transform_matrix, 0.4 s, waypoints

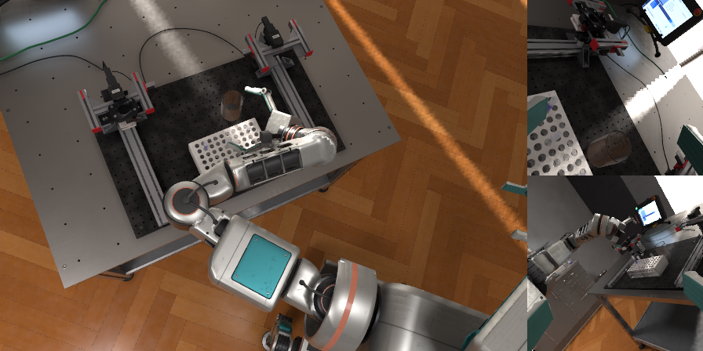R 428 -106 351, -7 99 -7, 92 4 -39, 144. L 434 627 262, 22 82 -53, 90 4 43, 144. Camera -19 539 1300, 30 -3 -95, 33 -93 13
right matrix: 0.382 0.921 -0.072 0.428 0.092 0.039 0.995 -0.106 0.920 -0.386 -0.070 0.351; gripper: 0.144
left matrix: -0.374 0.901 0.219 0.434 0.572 0.038 0.819 0.627 0.730 0.432 -0.530 0.262; gripper: 0.144

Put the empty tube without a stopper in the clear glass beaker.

right matrix: 0.382 0.921 -0.072 0.428 0.092 0.039 0.995 -0.106 0.920 -0.387 -0.070 0.351
left matrix: 0.126 0.976 0.177 0.473 0.564 -0.218 0.796 0.549 0.816 0.000 -0.578 0.167
